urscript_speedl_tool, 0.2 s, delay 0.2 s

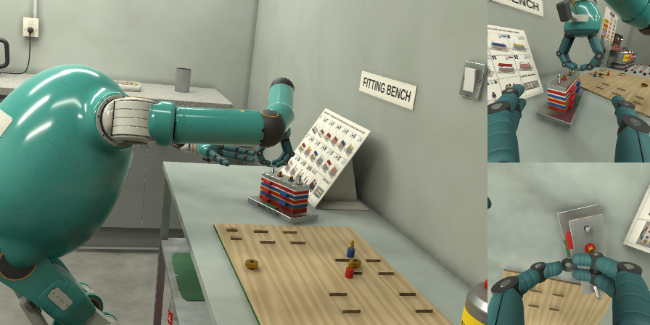R 135 441 1783, 0 100 0, 88 0 48, 12, tips 0 -17 130, 12 12 131, -12 13 131. L 32 454 1877, 84 9 -53, -53 0 -84, 126, tips 0 75 145, 12 -74 147, -12 -74 147. Base. Camera 583, 3 24 97, 99 -11 0

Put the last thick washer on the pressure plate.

speedl(in_tool([0.052, 0.039, 0.002, 0.00, 0.00, 0.00]), a=5) # right
rq_move(237) # right
set_thumb([0.000, 0.000, 0.000]) # right
set_index([0.000, 0.000, 0.000]) # right
set_middle([0.000, 0.000, 0.000]) # right
speedl(in_tool([0.000, 0.000, 0.000, 0.00, 0.00, 0.00]), a=5) # left
rq_move(0) # left
set_thumb([0.000, 0.000, 0.000]) # left
set_index([0.000, 0.000, 0.000]) # left
set_middle([0.000, 0.000, 0.000]) # left
set_base([0.000, 0.000, 0.00])
